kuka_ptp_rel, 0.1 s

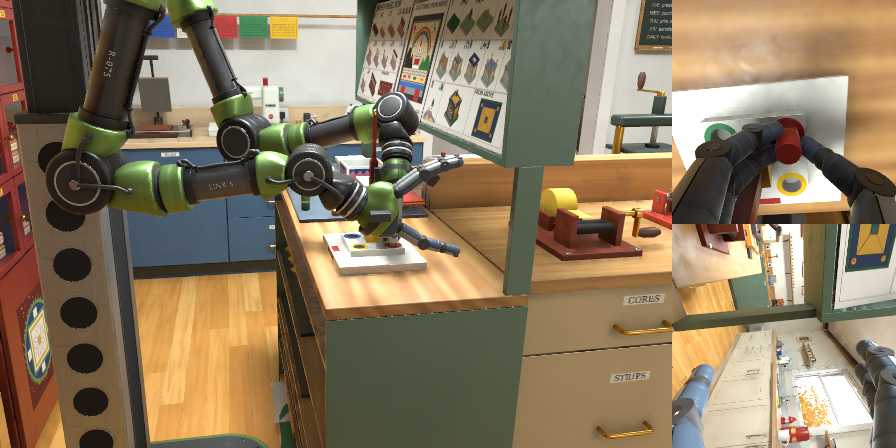R joints 10 -27 126 0 -46 0, 506 -296 1026, 98 -17 5, -5 1 100, 126, tips 0 -75 146, 12 74 147, -12 74 147. L joints -31 16 92 38 -93 117, 470 -87 914, -3 1 -100, -19 -98 -1, 13, tips 0 21 145, 12 -9 147, -12 -8 147. Torso joints 681. Base. Camera 158 -1148 1277, 18 94 -30, 98 -18 1

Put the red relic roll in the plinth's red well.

L: GRIP(16.3)
L: SET_thumb({thumb_x 0.0, thumb_y 1.5, thumb_z 0.0})
L: SET_index({index_x 0.0, index_y -1.4, index_z 0.1})
L: SET_middle({middle_x 0.0, middle_y -1.4, middle_z 0.2})
